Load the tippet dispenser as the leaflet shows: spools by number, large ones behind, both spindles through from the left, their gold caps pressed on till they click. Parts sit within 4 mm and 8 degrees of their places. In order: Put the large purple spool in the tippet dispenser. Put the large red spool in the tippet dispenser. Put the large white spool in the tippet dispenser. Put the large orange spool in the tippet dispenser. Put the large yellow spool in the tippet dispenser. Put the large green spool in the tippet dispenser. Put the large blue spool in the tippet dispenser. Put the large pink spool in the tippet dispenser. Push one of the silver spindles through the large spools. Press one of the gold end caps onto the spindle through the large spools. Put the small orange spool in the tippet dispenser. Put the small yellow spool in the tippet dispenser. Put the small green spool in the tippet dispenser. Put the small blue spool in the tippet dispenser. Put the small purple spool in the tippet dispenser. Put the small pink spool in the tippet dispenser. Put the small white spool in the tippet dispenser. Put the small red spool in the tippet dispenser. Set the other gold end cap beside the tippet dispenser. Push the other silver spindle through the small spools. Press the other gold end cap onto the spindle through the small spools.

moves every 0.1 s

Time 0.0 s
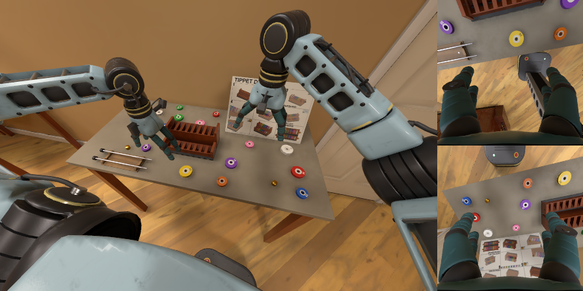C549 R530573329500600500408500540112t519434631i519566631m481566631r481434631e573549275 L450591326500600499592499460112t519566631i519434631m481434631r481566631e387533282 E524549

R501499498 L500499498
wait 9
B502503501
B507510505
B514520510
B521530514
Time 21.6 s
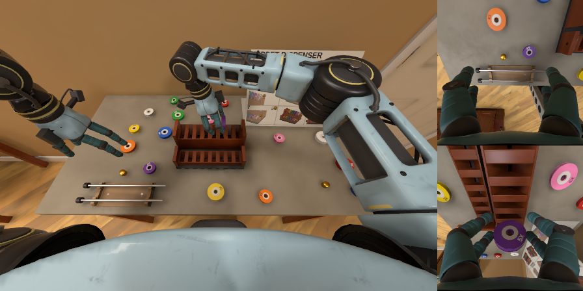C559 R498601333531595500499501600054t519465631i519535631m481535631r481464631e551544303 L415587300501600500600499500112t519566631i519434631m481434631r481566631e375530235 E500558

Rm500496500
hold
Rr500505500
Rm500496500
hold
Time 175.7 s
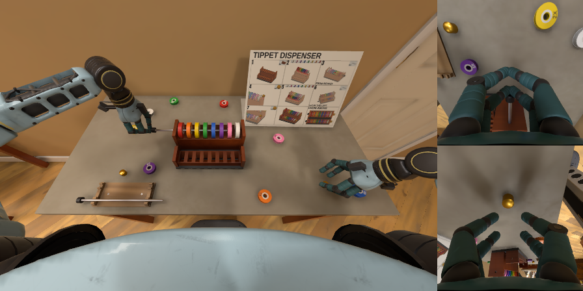C559 R592622289460591515466500406035t519474631i519525631m481526631r481474631e619561205 L429609334500600500500500600000t519502630i519493631m481495630r481505630e383551273 E500558

L508499499
L508499499
L507500499
L507500499
L507500499
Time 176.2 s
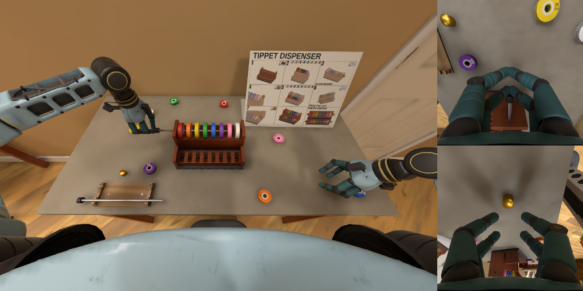C559 R592622289460591515466500406035t519474631i519525631m481526631r481474631e619561205 L433610334500600500500500600000t519502630i519493631m481495630r481505630e384551274 E500558

L507500499
L507500499
L507500499
L507500499
L507500499
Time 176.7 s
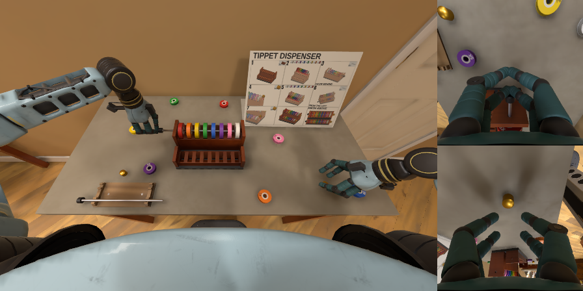C559 R592622289460591515466500406035t519474631i519525631m481526631r481474631e619561205 L436610334500600500500500600000t519502630i519493631m481495630r481505630e385551276 E500558

L507500498
L507499498
L507499499
L507498500
L507499500
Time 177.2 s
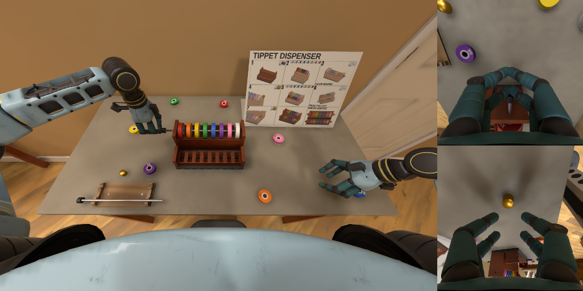C559 R592622289460591515466500406035t519474631i519525631m481526631r481474631e619561205 L439610334500600500500500600000t519502630i519493631m481495630r481505630e386551278 E500558

L507499499
L507499499
L506499498
hold
L502500499
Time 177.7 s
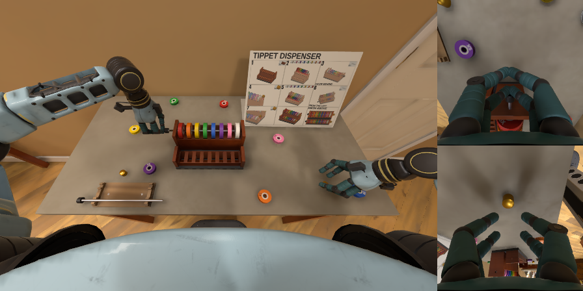C559 R592622289460591515466500406035t519474631i519525631m481526631r481474631e619561205 L441609333500600500500500600000t519502630i519493631m481495630r481505630e387551279 E500558

hold
hold
hold
hold
L501499499
L503500498
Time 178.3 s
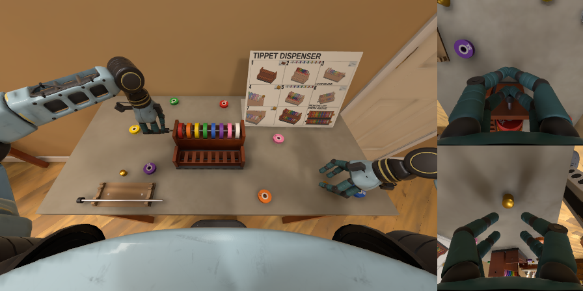C559 R592622289460591515466500406035t519474631i519525631m481526631r481474631e619561205 L442610334501600500500500600000t519502630i519493631m481495630r481505630e387551279 E500558

L505500499
L506500499
L506499499
L505499499
L505499499
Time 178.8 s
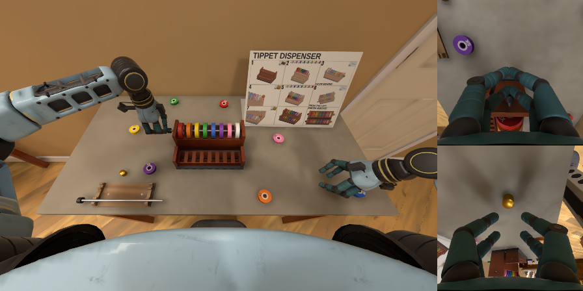C559 R592622289460591515466500406035t519474631i519525631m481526631r481474631e619561205 L444610334500600500500500600000t519502630i519493631m481495630r481505630e388551281 E500558

L505500499
L505500499
L505499499
L505499500
L505500500
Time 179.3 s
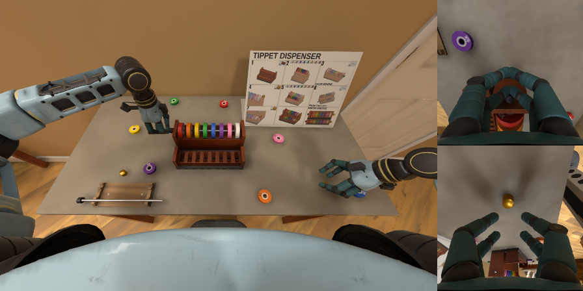C559 R592622289460591515466500406035t519474631i519525631m481526631r481474631e619561205 L446609334500600500500500600000t519502630i519493631m481495630r481505630e390552282 E500558

L505500499
L506500499
L506499499
L506499499
hold
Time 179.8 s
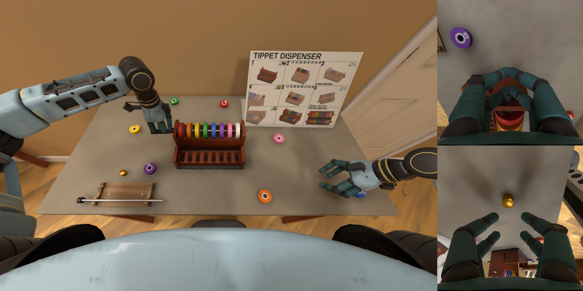C559 R593622289461591515466500406035t519474631i519525631m481526631r481474631e619561205 L449610334500600500500500600000t519502630i519493631m481495630r481505630e391552283 E500558

L500499499
L500499499
hold
hold
hold
